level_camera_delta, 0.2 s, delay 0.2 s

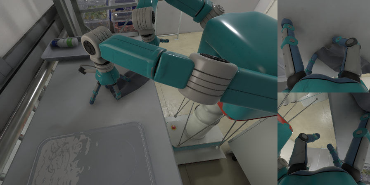R 69 378 562, 26 91 31, -61 -10 79, 31, tips 0 -22 123, 101 0 103, 0 22 123, -96 0 108. L -116 398 341, 0 100 0, -64 0 77, 60, tips 0 38 122, 89 0 115, 0 -35 122, -89 0 114. Camera 1328, -1 77 64, 100 2 0

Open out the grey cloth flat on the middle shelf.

R500501501501500499501t500500500i499500498m500500500r500500500 L499490500501500500482t500489499i494500504m500508499r504500503
